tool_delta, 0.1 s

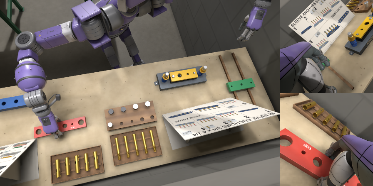R -380 905 102, 0 100 0, 24 0 -97, 44, tips 15 19 124, 24 78 125, 6 78 125, -10 43 56. L 557 712 565, 0 100 0, 19 0 98, 50, tips 15 -14 124, 24 -79 125, 6 -79 125, -10 -40 66. Base. Camera 920, 4 95 31, 100 -4 0

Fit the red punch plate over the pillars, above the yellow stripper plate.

R500500491500500500485t503531491i499484497m499482495r500500500 L500500500500500500501t500500500i500500500m500500500r500500499 B500500500
